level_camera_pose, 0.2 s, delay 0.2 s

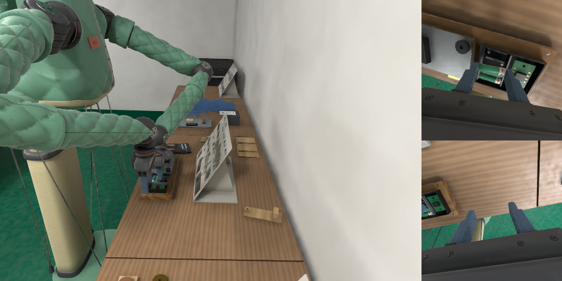R -207 563 821, 0 100 0, 0 0 -100, 60. L -204 671 1072, 0 98 20, 0 20 -98, 49. Base. Camera 745, 1 42 91, 100 -3 0
R448641455500600500500500400060 L449668518500598520500520402049 B500500500

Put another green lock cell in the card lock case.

L449671518500598520501520402039
